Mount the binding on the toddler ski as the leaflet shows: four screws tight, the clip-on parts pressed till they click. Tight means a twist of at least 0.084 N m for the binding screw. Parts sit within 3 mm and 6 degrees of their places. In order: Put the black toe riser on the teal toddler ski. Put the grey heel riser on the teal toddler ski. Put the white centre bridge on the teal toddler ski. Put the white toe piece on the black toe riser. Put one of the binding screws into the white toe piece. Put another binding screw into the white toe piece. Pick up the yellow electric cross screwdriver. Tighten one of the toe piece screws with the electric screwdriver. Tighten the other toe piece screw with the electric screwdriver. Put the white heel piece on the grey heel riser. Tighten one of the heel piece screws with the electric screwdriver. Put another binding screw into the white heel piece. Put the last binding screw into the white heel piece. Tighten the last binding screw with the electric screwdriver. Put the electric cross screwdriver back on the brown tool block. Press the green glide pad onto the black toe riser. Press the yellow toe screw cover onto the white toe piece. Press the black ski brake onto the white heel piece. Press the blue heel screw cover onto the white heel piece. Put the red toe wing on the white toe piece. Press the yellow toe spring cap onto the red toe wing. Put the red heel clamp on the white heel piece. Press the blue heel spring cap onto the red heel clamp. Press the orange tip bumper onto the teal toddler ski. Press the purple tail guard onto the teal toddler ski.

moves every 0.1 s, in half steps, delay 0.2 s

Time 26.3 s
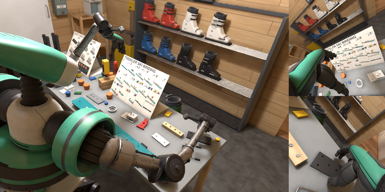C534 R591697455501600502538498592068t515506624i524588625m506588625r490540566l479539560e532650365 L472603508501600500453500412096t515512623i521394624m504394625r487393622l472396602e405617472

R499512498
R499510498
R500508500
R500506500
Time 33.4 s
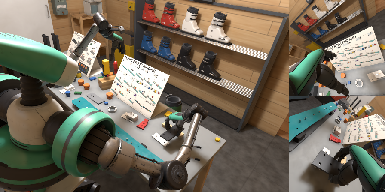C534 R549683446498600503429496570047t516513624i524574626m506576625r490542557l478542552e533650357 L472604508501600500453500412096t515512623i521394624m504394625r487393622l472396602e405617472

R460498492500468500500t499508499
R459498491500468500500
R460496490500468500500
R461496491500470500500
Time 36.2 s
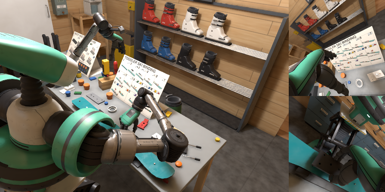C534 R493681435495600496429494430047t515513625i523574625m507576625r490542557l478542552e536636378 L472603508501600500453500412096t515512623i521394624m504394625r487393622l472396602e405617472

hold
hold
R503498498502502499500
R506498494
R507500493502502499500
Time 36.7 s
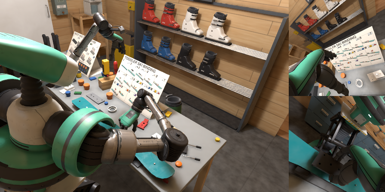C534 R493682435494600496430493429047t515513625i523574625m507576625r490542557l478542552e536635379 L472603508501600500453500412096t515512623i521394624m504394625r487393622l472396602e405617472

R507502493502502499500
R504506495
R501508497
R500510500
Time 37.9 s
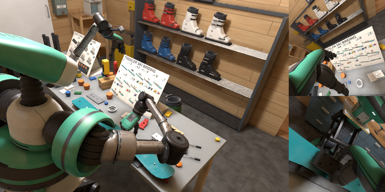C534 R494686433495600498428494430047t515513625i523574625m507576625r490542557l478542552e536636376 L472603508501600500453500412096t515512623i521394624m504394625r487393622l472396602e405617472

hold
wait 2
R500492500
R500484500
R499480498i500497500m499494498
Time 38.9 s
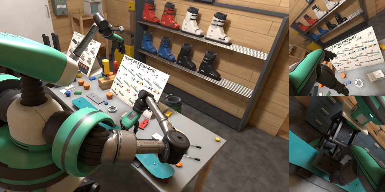C534 R494682433495600498428495430047t515513625i523574625m506576625r490542557l478542552e537635376 L472603508501600500453500412096t515512623i521394624m504394625r487393622l472396602e405617472

hold
R499502498
R501506497497498499500
R502510499
R502512499497498499500
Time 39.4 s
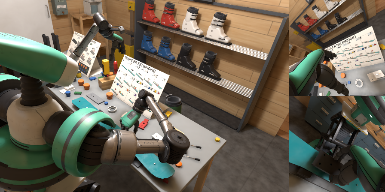C534 R494682433495600497428494430047t515513625i523574625m506576625r490542557l478542552e537635376 L472603508501600500453500412096t515512623i521394624m504394625r487393622l472396602e405617472

R502512499
R500510500498500501500
R500510500
R499510498
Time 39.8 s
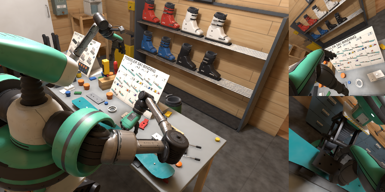C534 R495685433495600495429493430047t515513625i523574625m506576625r490542557l478542552e536636377 L472604508501600500453500412096t515512623i521394624m504394625r487393622l472396602e405617472

R499508498
R500508500m500495499
R500506500
R500506500
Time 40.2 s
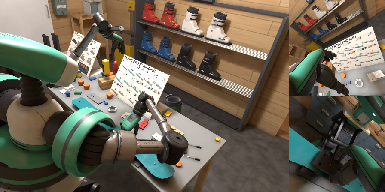C534 R495687433495600495429493430047t515513625i523574625m506576625r490542557l478542552e536637377 L472603508501600500453500412096t515512623i521394624m504394625r487393622l472396602e405617472

R500504500
R500504500
R500504500
hold
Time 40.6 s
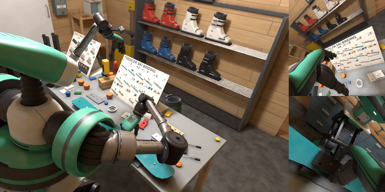C534 R495688433494600495429493430047t515513625i523574625m506576625r490542557l478542552e536638377 L472603508501600500453500412096t515512623i521394624m504394625r487393622l472396602e405617472

hold
Rt501507499i500498499m500495499
Rt500503500i500499500m500498500
Rt500499500i500501500m500501500
hold
Rt500498500i500502500m500502500
Rt500497500i500503500m500503500
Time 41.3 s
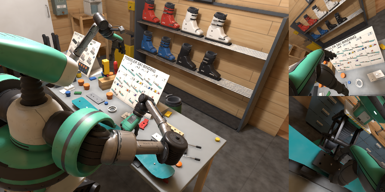C534 R495689433494600495429492430048t515513625i523574625m506577626r490542557l478542552e536638377 L472604508501600500453500412096t515512623i521394624m504394625r487393622l472396602e405617472

Rt500496500i500505500m500504500
Rt500492500i500514500m500510500r500498503l500499502
Rt500495500i500511500m500508500r500497504l500498505
Rt500498500r500499506
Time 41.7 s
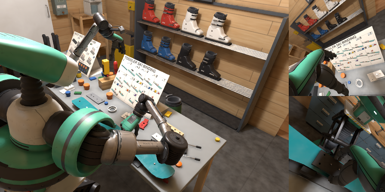C534 R495689433495600495429493430054t515510625i523577625m507580626r490542557l478542552e536638377 L472603508501600500453500412096t515512623i521394624m504394625r487393622l472396602e405617472

Ri500501500l500500503
R499492498r500501503l501500502
R499482498r500500502
R500476500r500500502
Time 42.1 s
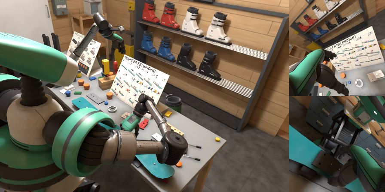C534 R495689433495600495429493430067t515506625i523588625m507588626r490540563l478540557e536638377 L472603508501600500453500412096t515512623i521394624m504394625r487393622l472396602e405617472

R500476500l500500501
R500484500r500500501
R500492500l500499501
hold
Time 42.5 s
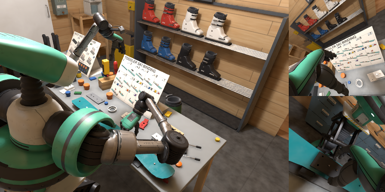C534 R495685433495600495429493430067t515506625i523588625m507588626r490540566l479540559e536637377 L472603508501600500453500412096t515512623i521394624m504394625r487393622l472396602e405617472

hold
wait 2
Li501500500r500513502l500503502
Li502500500m501500500r500540494l502524507
Li502500500m502500500r502561468l506556494
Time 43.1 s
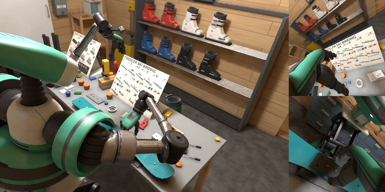C534 R495684433495600495429493430067t515506625i523588625m507588626r490540566l478539560e536636377 L472603508501600500453500412096t515512623i521394624m504394625r487393622l472396602e405617472

Lr503550450l507560465
Lr502524457l504537454
Lr501505479l501509465
Ll500499486
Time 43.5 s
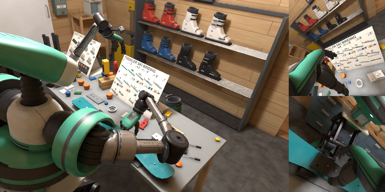C534 R495684433495600495429493430067t515506625i523588625m507588626r490540566l478539560e536636377 L472603508501600500453500412096t515512623i523394624m506394625r489456591l477453595e405617472

Lt500499500r500499495l501499496
R500484500 L495500503l501499498
R502464499500504500500 L488504510500502500500i501502501m500501500e481502507
R506458498502514499500 L475528521500504500500t500499501m500502500e456514516
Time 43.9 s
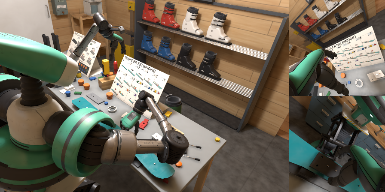C534 R495684433495600495429493430067t515506625i523588625m507588626r490540566l478539560e536636377 L472603508501600500453500412096t515512623i523394624m506394625r490461570l479461561e405617472

R511464498500526500500 L463560528500506500500t500497501i500503501m500501500e434538518
R515476498500534500500 L456584535500506500500m500503500
R518486498500536500500 L453592537499508498500t500499500m500501500
R519492497500538500500 L453594537499508498500t500498501i500501500
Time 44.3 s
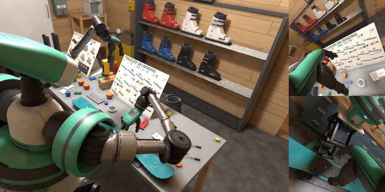C534 R496677433495600496423493437067t515506625i523588625m507588626r490540566l478539560e538634375 L468610512501600500451500413096t515511624i524397625m506395625r490460567l479461559e397620475

R519492497500538500500e513484461 L453592537500508500500t500489502i500504501m500505500r500500498l500500499
R519490497500538500500 L453592537502508499500t500497501i500502500m500504500r500500499l500500501
R519490497500538500500 L453592537502508499500t500499500m500501500l500500501
R518492498500538500500 L453594537500506500500t500492502i500505501m500504501r500500499l500500499
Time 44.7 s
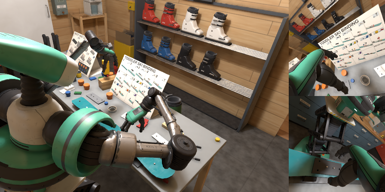C534 R500674432494600498409494460067t515506625i523588625m507588626r490540566l478539560e541632367 L458629520501600500446501416093t515506625i524399626m506397625r490460566l479461559e383634475

R521492499502538499500 L451594538500506500500t500501499i500502500m500504500r500500501l500501500
R519492497502538499500 L451594538500508500500t500501499i500503500m500505500l500501500
R519492497500538500500 L451594536500508500500t500504498i500501499m500504500r500500501l500500501
R518492498500538500500 L451592536502506499500t500499499i500502499m500504500
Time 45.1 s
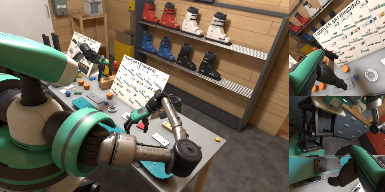C534 R504673432495600499401495487067t515506625i523588625m507588626r490540566l478539560e543629358 L448649528501600501442501419081t515499626i523404626m506403626r490460565l479461559e371644471

R518492498500540500500 L453594537502508499500t500497500i500503500m500504500
R519490497500538500500 L453594537502508499500t500496500i500504500m501503500
R519492497500538500500 L451594536500506500500t500496500i500505500m501503500
R518492498500538500500 L453590534500506500500t500496500m500503500
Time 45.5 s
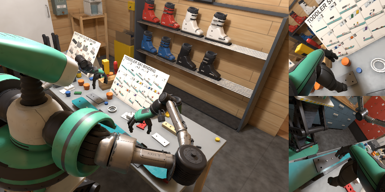C534 R508671432495600501401495515067t515506625i523588625m507588626r490540566l478539560e543626349 L438668536502600501437502422079t515501625i523406625m506408626r490460566l478461560e362651466

R519492497499538498500 L457584532502506499500t500499500i500499500m500500499
R519490497499538498500 L468568525502504499500t500490500i500505500m500505499r500500498l501500499
R518492498500538500500 L484550512t500498500i500501500m500501500r500500499l501500500
R518492498500538500500 L495528503500502500500t500493500i500504500m500505500l500500499
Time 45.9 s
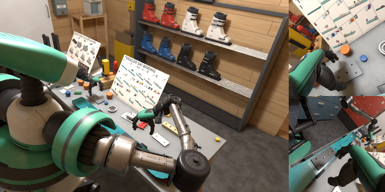C534 R512669432497600501409496542067t515506625i523588625m507588626r490540566l478539560e543622341 L429687543502600501433502426071t515497625i523410625m506411625r490460566l478461560e357654462

R519492497500538500500 L499512498t500503500i500498500m500498501r500500501l500500501
R518490498500538500500 Lm500498500
R518492498500538500500
R518492498500538500500
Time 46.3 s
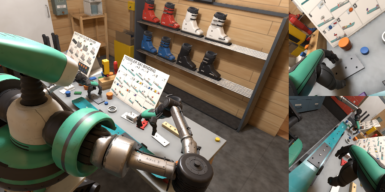C534 R516668431497600502424497565067t515506625i523588625m507588626r490540566l478539560e542617334 L427694545502600501432502427063t515491625i523413626m506414625r490460566l478461559e357655461

R518492498500538500500
R518492498500538500500
R517492496500538500500
R519490497500538500500
